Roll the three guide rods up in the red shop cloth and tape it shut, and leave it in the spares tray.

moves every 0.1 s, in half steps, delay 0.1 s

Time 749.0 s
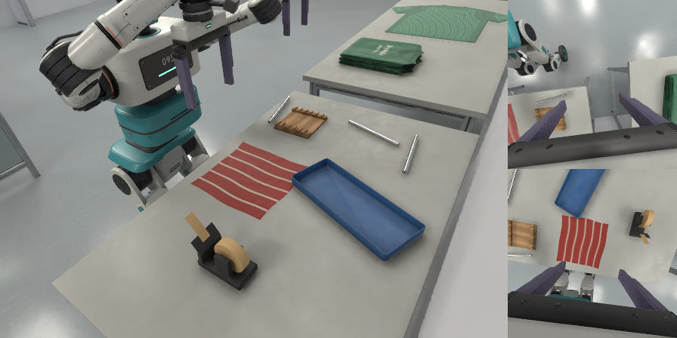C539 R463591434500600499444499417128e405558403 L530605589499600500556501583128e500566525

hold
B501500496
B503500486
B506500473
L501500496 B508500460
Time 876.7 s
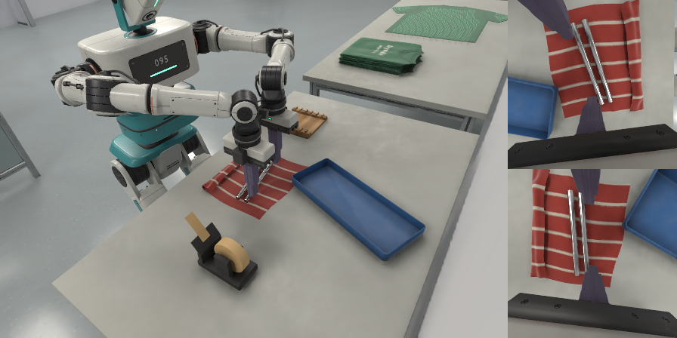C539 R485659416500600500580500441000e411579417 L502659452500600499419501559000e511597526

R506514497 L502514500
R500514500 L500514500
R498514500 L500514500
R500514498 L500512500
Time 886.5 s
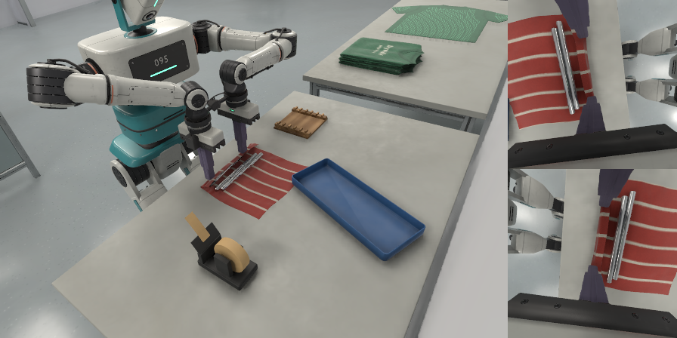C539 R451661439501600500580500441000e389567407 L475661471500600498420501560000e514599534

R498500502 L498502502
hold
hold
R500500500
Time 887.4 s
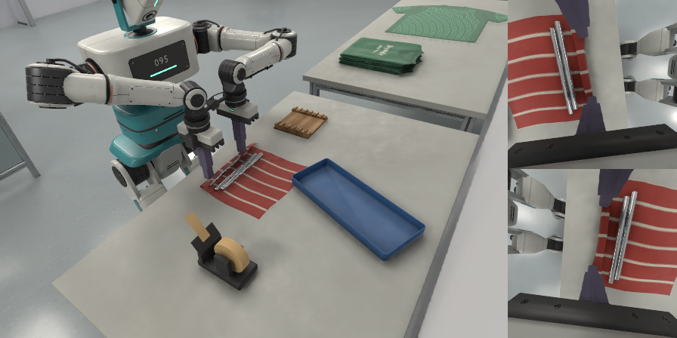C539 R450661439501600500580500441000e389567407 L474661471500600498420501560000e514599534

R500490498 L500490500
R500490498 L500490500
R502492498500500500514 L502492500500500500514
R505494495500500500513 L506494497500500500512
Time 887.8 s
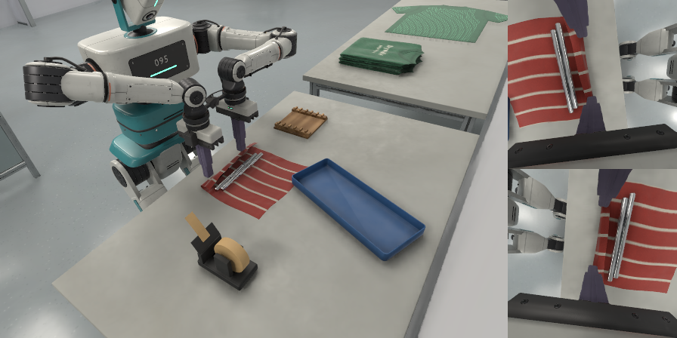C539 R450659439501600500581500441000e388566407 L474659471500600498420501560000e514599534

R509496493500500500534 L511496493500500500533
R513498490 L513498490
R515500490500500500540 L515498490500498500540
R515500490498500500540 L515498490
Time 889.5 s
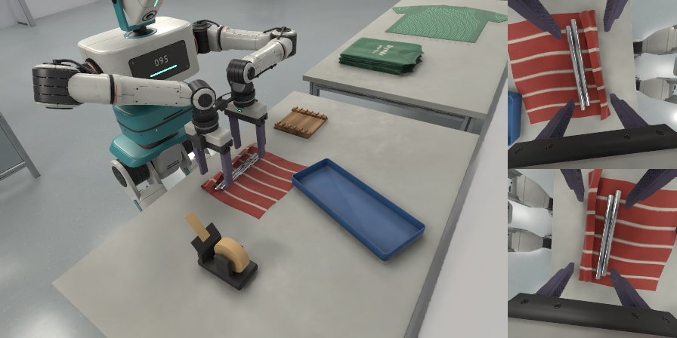C539 R457659434500600500580499441088e391568408 L481660467501600498420502560086e514599534

R500516500 L500512500
R500516500 L500512500
R502514500 L500512500
R502510500 L500512500
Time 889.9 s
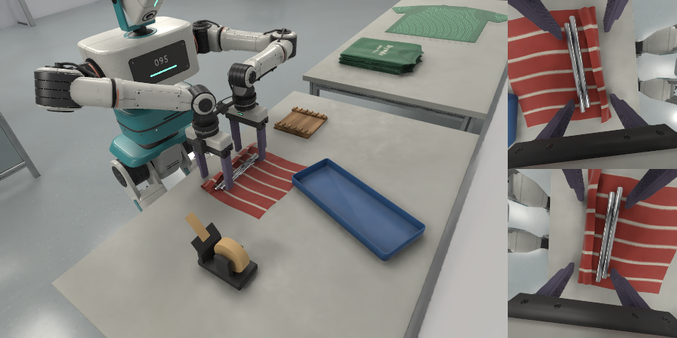C539 R457662434501600500580499441088e392570408 L481663467500600498420501559086e514600534

R500506500 L500508500
hold
hold
R500500500500500500494 L500500500500500500495
L498500500
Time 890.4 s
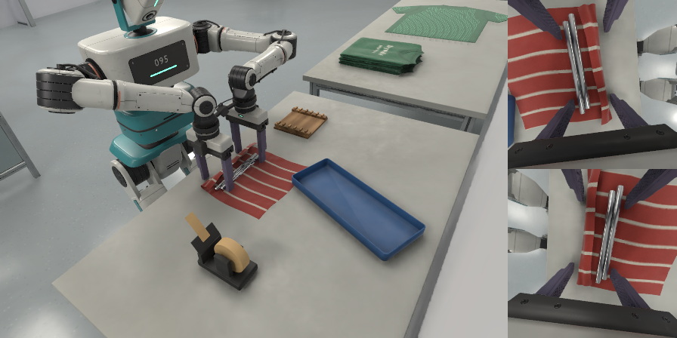C539 R457663434501600499580499441088e392570408 L481664467500600498420501559086e514601534

R498500500
R498500502500500500504
hold
hold
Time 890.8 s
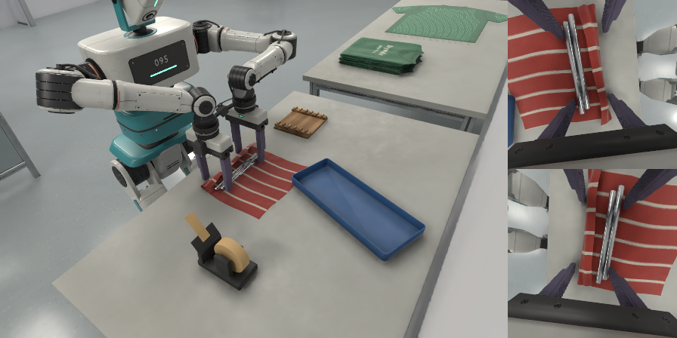C539 R457664434501600499580499441082e392570407 L481664467500600498420501559081e514601534

R500500500500500500495 L500500500500500500494
L498500502
R498500500500500500494 L498500502500500500495
R496500502 L498500502
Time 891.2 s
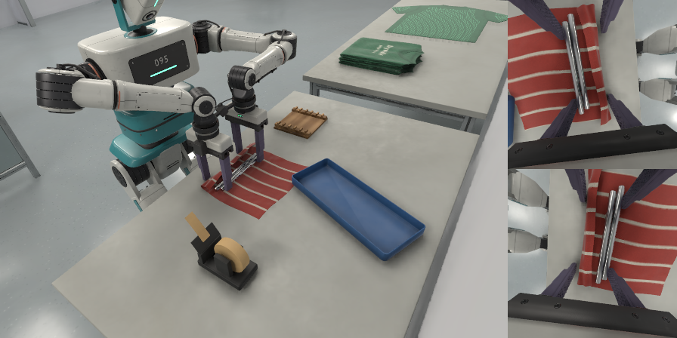C539 R457664434501600499581499441071e392570407 L481664467500600498420501560070e514601534

R496500502500500500495 L496500502500500500495
L496500502
R498500500500500500495 L498500502502500500494
R496500502 L496500502
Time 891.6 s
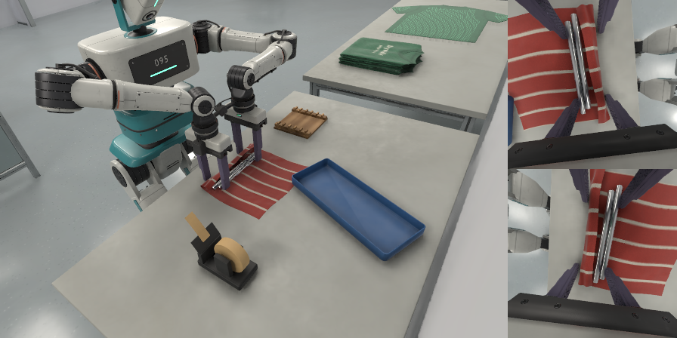C539 R456664435501600499581499441061e392570407 L480664467500600498420501560059e514601534

R496500502500500500494 L496500502500500500495
R496500502 L496500502
R497500504500500500495 L498500502500500500495
R497500504 L496500502
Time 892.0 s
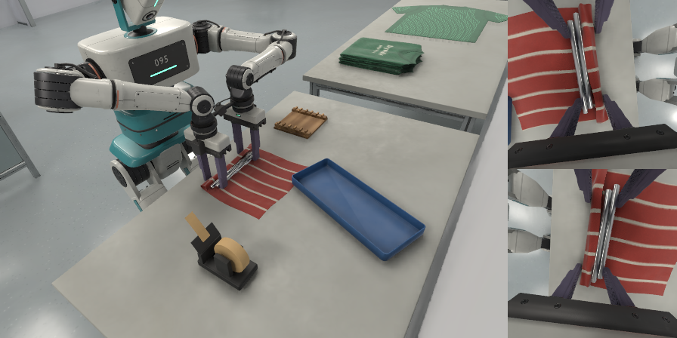C539 R455663435501600499580499441050e391570407 L479664468500600499420501560049e514601534

R496500502500500500494 L496500502500500500495
L496500502
R498500500 L496500502
hold
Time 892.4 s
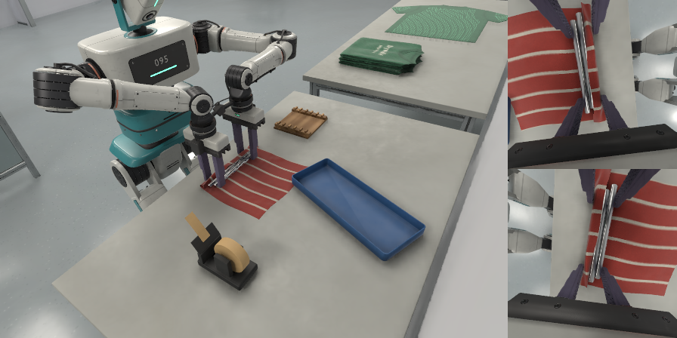C539 R455664436501600499580499441044e391570407 L478664468500600499420501560044e514601534

R498500502 L498500502
hold
R498500500
hold
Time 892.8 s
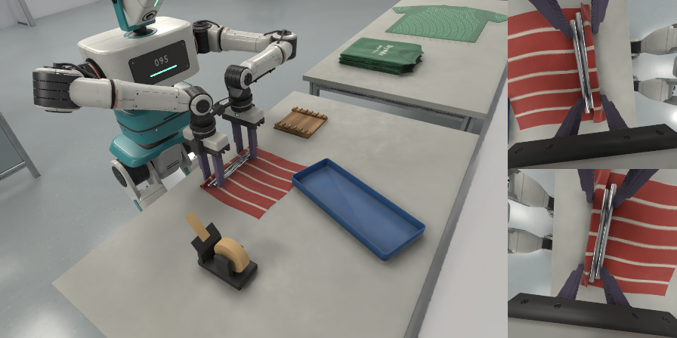C539 R454664436501600499580499441044e391570407 L478664469500600499420501560044e514601534

hold
hold
R500500500500500500506 L500500500500500500506
hold
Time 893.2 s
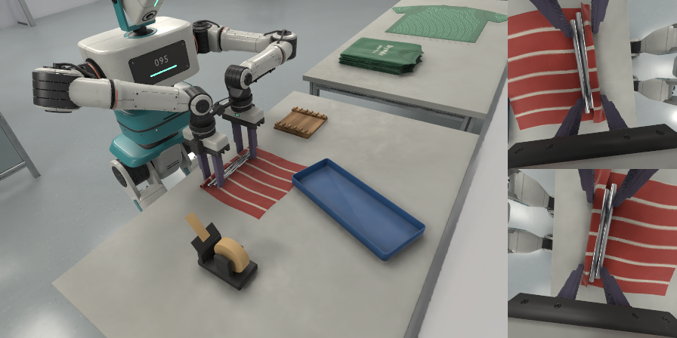C539 R454664436501600499580499441044e391570407 L478664469500600499420501560044e514601534

hold
hold
hold
hold
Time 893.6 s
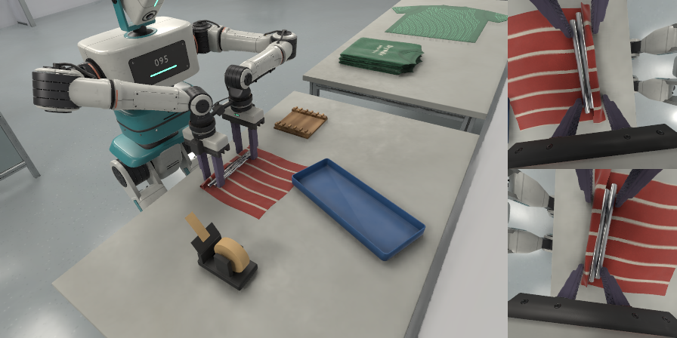C539 R454664436501600499580499441044e391570407 L478664469500600499420501560050e514601534

hold
hold
R500498500 L500498500
R500496500 L500496500
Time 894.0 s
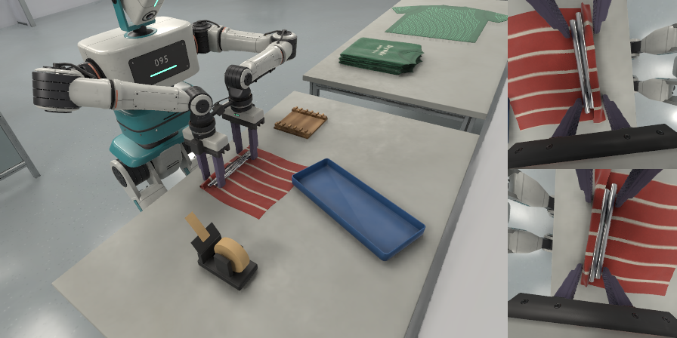C539 R454664436501600499580499441050e391570407 L478664469500600499420501560050e514601534

R500492500 L500492500
R500488500 L498488500
R500486500 L498486500
R500486500 L500486500
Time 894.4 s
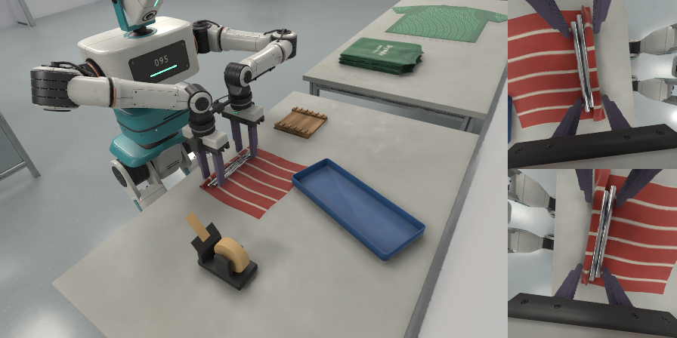C539 R454662436501600499580499441050e390569407 L478662469500600499420501560050e514600534

R500486500500500500496 L500488500500500500497
R498488500 L500488500500500500507
R498492502500500500486 L498490500500500500490
R497496504 L496494501
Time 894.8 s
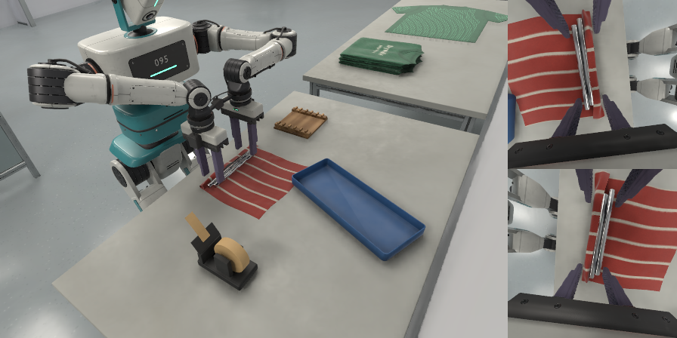C539 R454659436501600499580498441039e389568407 L478659469500600499420501560049e514599534

R495498505500500502485 L494498503500500500475
R495498505 L493498505
R495498505500500500488 L493498505500498500481
R495500505 L494498503
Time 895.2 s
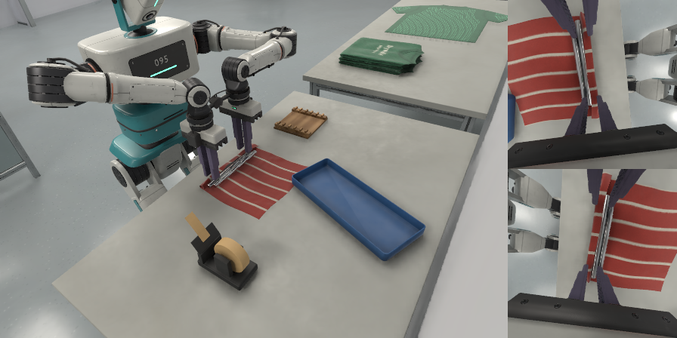C539 R453658437501600499580499441010e389567407 L477658469500600499420501559011e514598534

R495502505500500500493 L494500503500500500493
R494502503 L496502502
R496504501 L498506500
R498506500 L498508500
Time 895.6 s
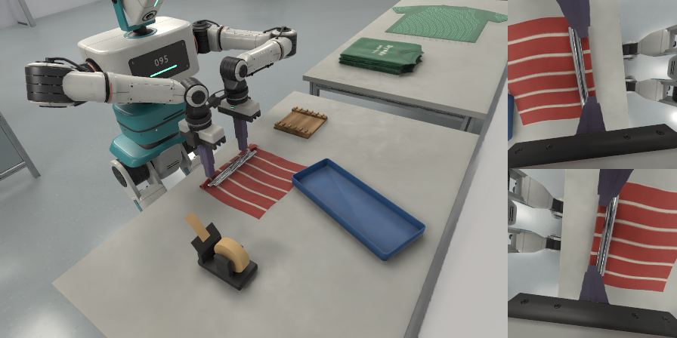C539 R452658438501600499580499441000e389567407 L476659470500600498419501559000e514598534

R500506500 L498508500
R500504500
R500504500 L500502500
L500502500
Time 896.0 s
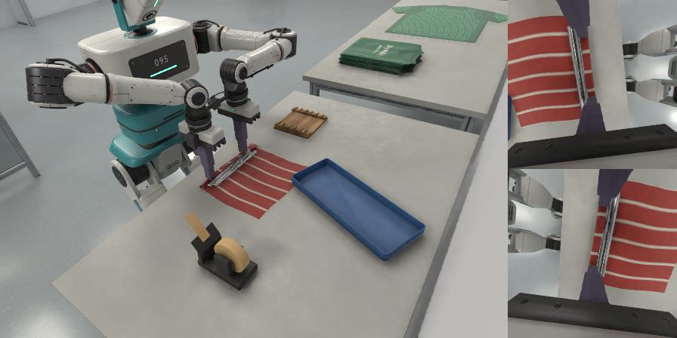C539 R452660438501600499580499441000e389567407 L475660470500600499419501559000e514599534

hold
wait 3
L500502500
R500502500
R500504500 L500502500
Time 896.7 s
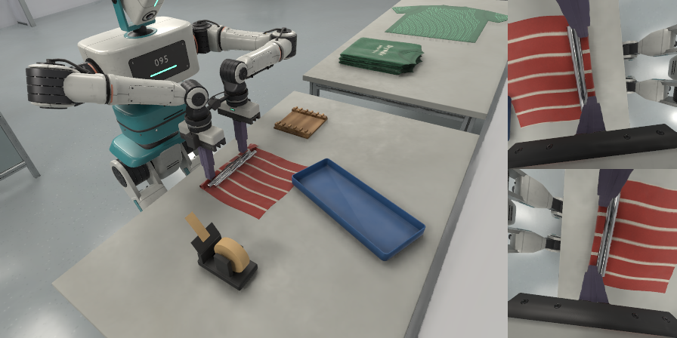C539 R452660438501600499581499441000e389567407 L475660470500600498419501559000e514599534

R500504500 L500502500
L500504500
R500502500 L500504500
R498504502 L498504500
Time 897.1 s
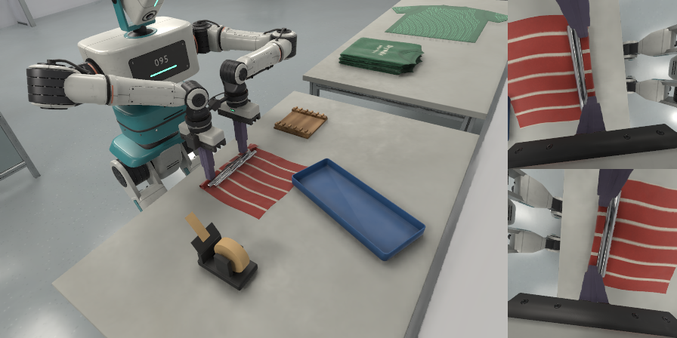C539 R452660438501600499581499441000e389568407 L475661470500600499419501559000e514599534

R496504502 L496502502
R494504503 L496504502
R494504503 L496504502
R495502505 L496502502
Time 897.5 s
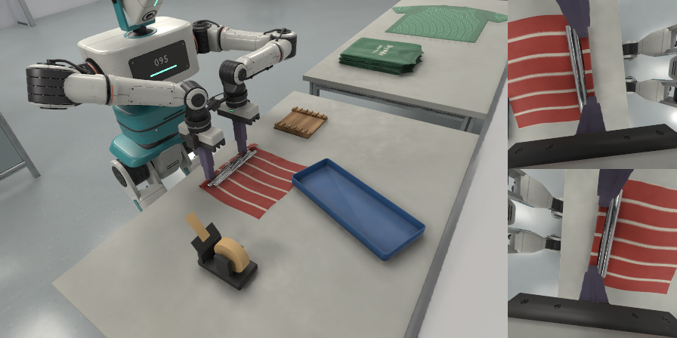C539 R451661438501600499581499441000e389568407 L475661470500600498419501559000e514600534

R493502505 L497502504
R493502505 L496502502
R495502505 L496502502
R494502503 L494502503
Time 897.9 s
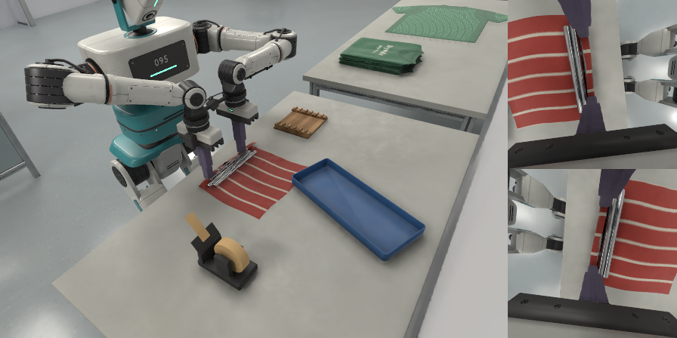C539 R450661439501600499581499441000e388567407 L474661471500600498419501559000e514600534

R492502503 L495502505
R493502505
R495502505 L496502502
R495502505 L496502502
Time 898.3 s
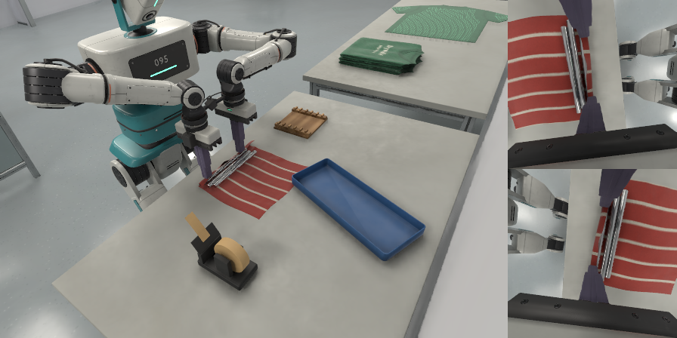C539 R449661440501600499580499441000e388567407 L473661472500600498419501559000e514600534

R494502503 L496502502
R496502502 L496502502
R496502502
hold
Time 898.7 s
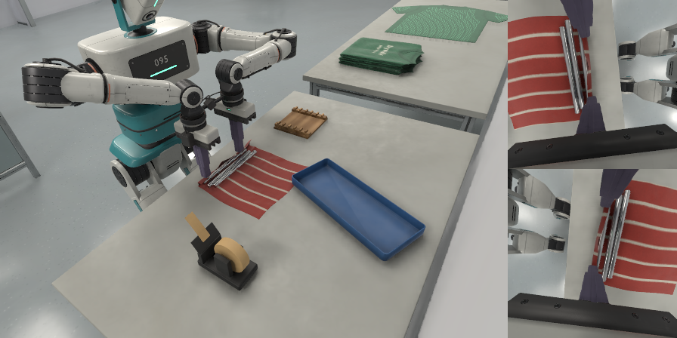C539 R448661441501600499580499441000e387567407 L472661472500600498419501559000e514600534

hold
hold
R500502500
R502502498 L502504498
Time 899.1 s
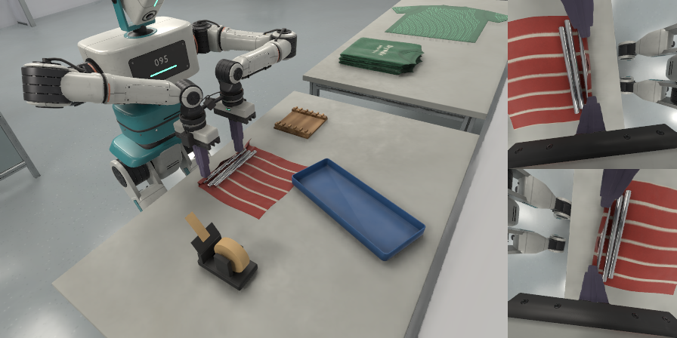C539 R448661441501600499580499441000e387567407 L472661472500600498419501559000e514600534

R504502498 L504502498
R505502495 L506502497
R505502495 L505502495
R505504495 L505502495
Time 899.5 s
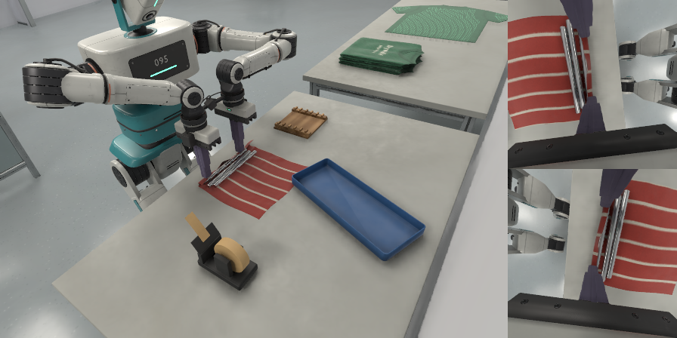C539 R449661440501600499580499441000e388567407 L473661472500600498419501559000e514600534

R505502495 L506502497
R505502495 L506502497
R505502495 L505502495
R505502495 L505502495
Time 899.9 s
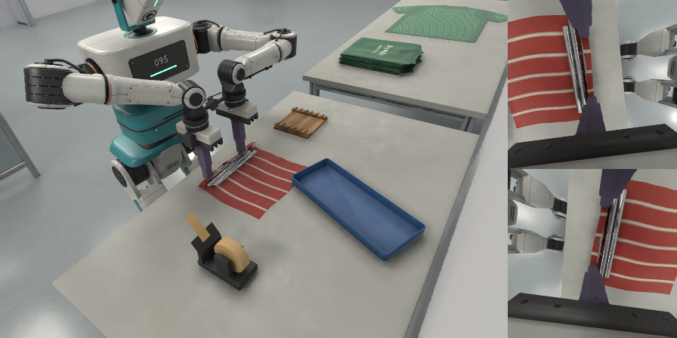C539 R450661440501600499581499441000e388567407 L474661471500600498419501559000e514600534

R507502495 L505502495
R507502495 L505502495
R505502495 L506502497
R505502495 L506502497
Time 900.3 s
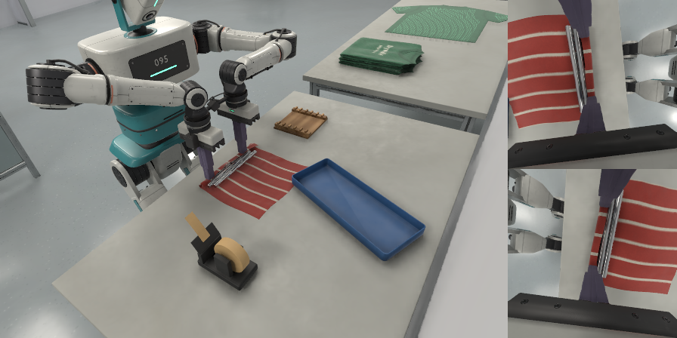C539 R451661439501600499580499441000e389568407 L475661470500600498419501559000e514600534

R505504495 L505502495
R505502495 L505502495
R505502495 L505502495
R507502495 L505502495
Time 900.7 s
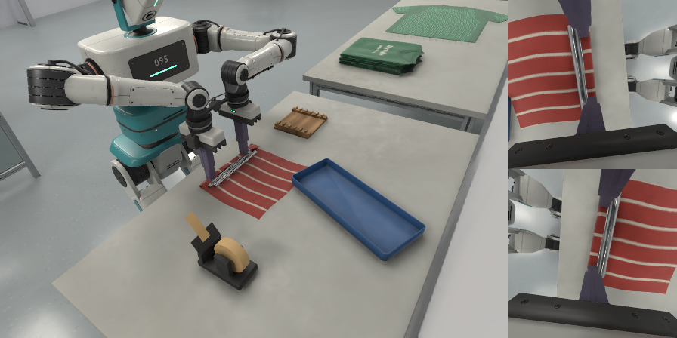C539 R452661438501600500580499441000e389568407 L476661469500600499419501559000e514600534

R507502495 L506504497
R507502495 L506502497
R507502495 L505502495
R507502495
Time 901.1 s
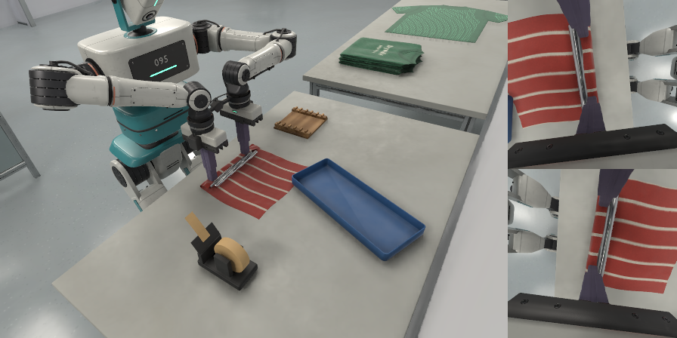C539 R454661437501600500580499441000e390568407 L477661469500600498419501559000e514600534

R505502495 L504502498
L504502498
R504502498
hold
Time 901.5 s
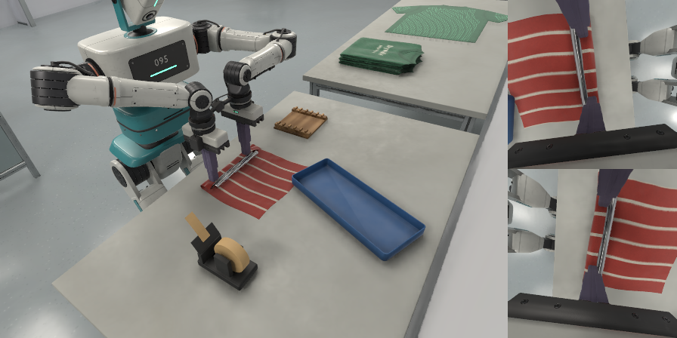C539 R454661436501600500580499441000e390569407 L478661468500600498419501559000e514600533

hold
hold
hold
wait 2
R502502498 L502502498
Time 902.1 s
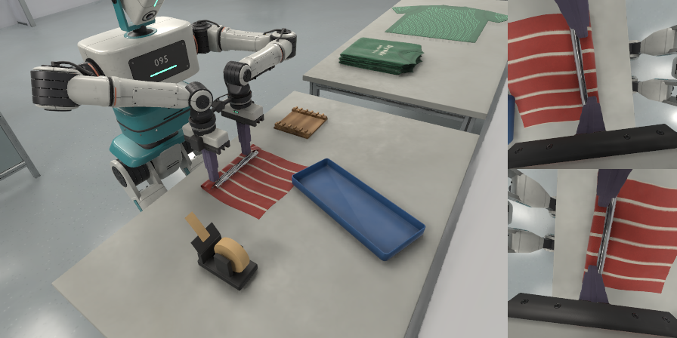C539 R455661436501600500580499441000e390569407 L478661468500600498419501559000e514600533

R504502498 L504502498
R505502495 L505502495
R507502495 L507502495
R507504495 L507502495
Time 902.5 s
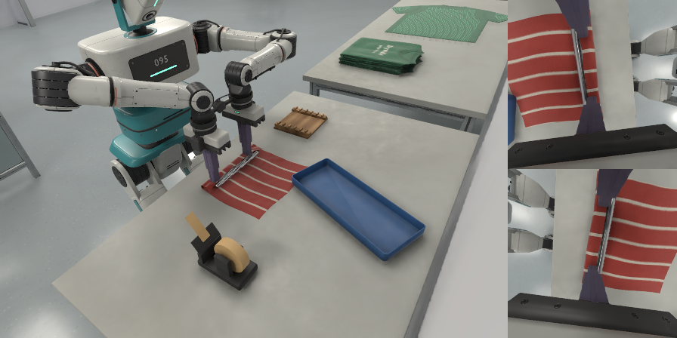C539 R456661435501600499580499441000e391569407 L479661467500600498419501559000e514600533

R507502495 L507502495
R507502493 L507502493
R507502493 L507502493
R507502495 L507502495
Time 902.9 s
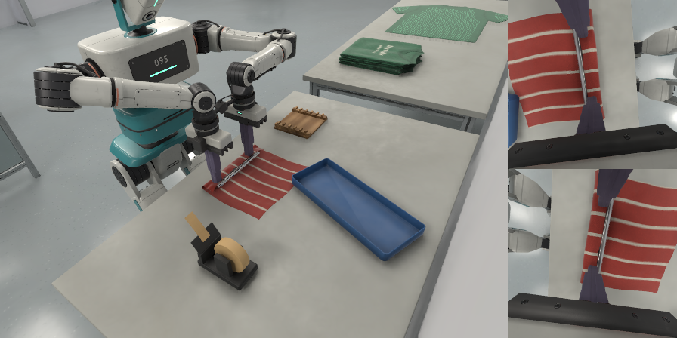C539 R457661434501600499580499441000e391570407 L480661466500600498419501559000e514600533

R507502495 L507502495
R507502495 L507502495
R507502495 L507502493
R507502495 L505502495
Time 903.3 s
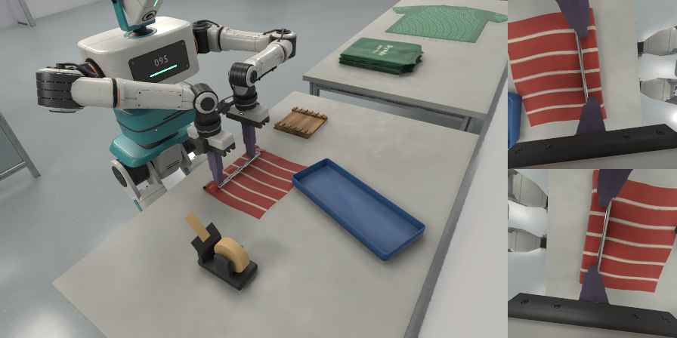C539 R459661433501600499581499441000e392570408 L482661465500600498419501559000e514600533

R505502495 L506502497
L504502498
hold
hold
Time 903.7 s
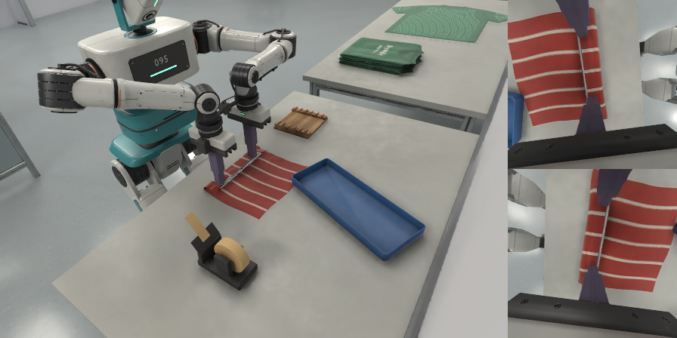C539 R459661432501600499580499441000e393570408 L483661464500600498419501559000e513600533

hold
hold
hold
hold
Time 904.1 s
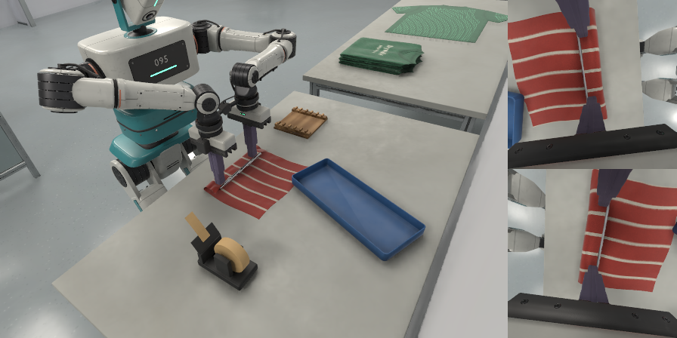C539 R459661432501600499580499441000e393570408 L483661464500600498419501559000e513600532

hold
R500500500 L500500500
R500498500 L500498500
R500496500 L500496500
R500492500 L500492500
R502492500 L500490500
R502492500 L502492498
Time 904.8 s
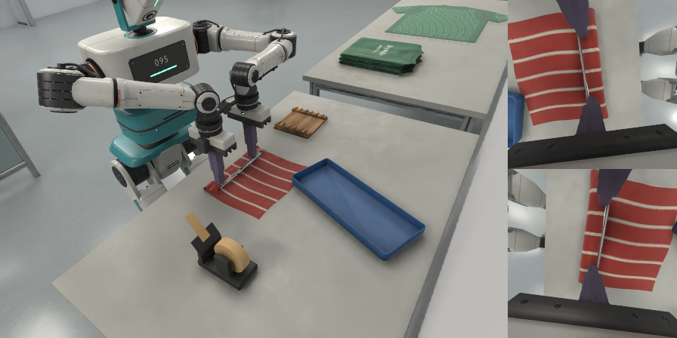C539 R459660432501600499580499441000e393570408 L483660464500600499419501559000e513599532

R504492498 L504492498
R504494498 L504494498
hold
hold
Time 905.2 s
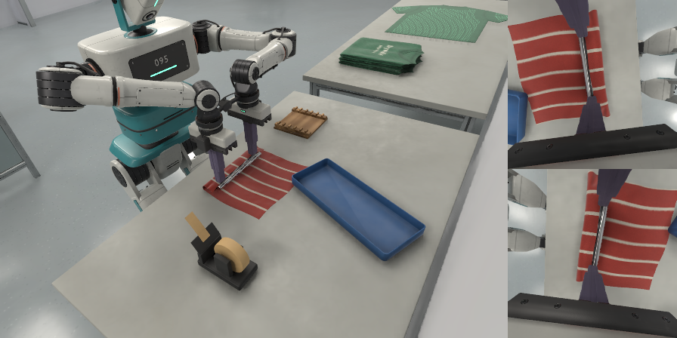C539 R460658432501600500581499441000e393570408 L484659464500600498419501559000e513598532

hold
R502498498 L502498498
R505496495 L506496497
R511496493 L511496494
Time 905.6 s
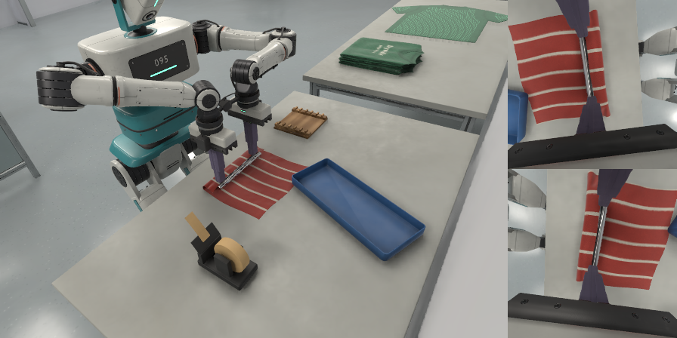C539 R460658432501600499581499441000e393570408 L484658464500600499419501559000e513598532

R515496488500500500514 L517496490500500500514
R522496483500500500507 L526496485500500500507
R529496476500500500510 L534498481500500500510
R537496471 L540500479
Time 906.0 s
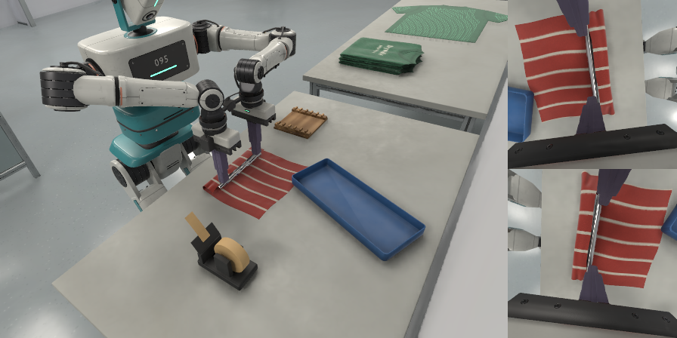C539 R464657429501600500580499441000e394570409 L487657462500600499419501559000e513598531

R540498469500500500516 L543502476498502500516
R542502466 L549504475
R544502464500500500505 L551504473500500498505
R543502462 L549502473
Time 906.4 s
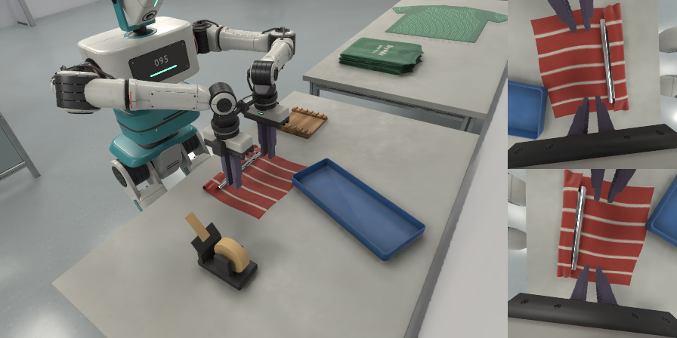C539 R472657422500600500580500441016e400574411 L497658457500600498420501560016e512598530

R542502464500500498505 L547500474500500498505
R540502469 L545502476
R537504471 L542504478
R531506476 L534508481
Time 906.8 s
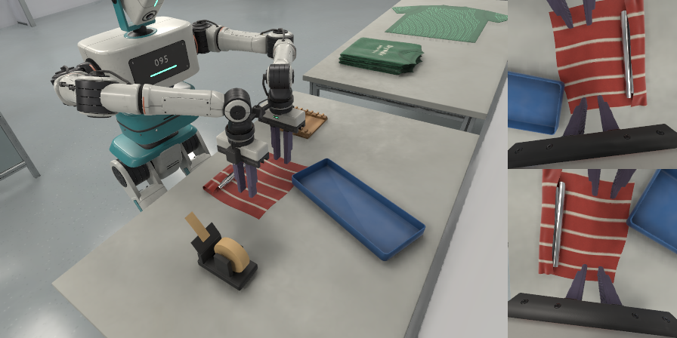C539 R481657415500600501581500441026e407578415 L507658451500600499420501560026e510597525

R526510481 L526510485
R518512486 L521512487
R513514490498500500505 L515512492500500500505
R511512493 L511512494
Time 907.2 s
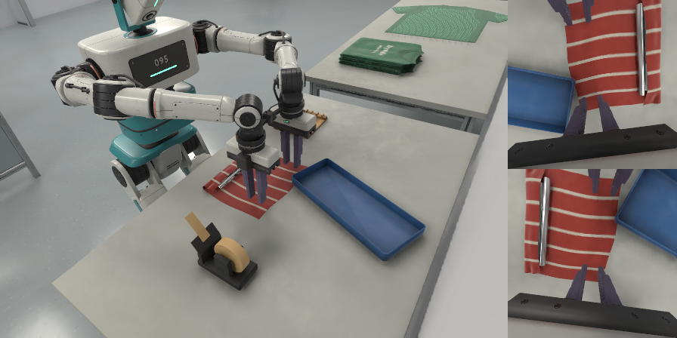C539 R487659410501600501581500441026e413583418 L514660448500600499420501560026e508598522

R507510495 L507510495
R505508495500500498497 L505508495
R506506497 L503504496498500500497
L502502498
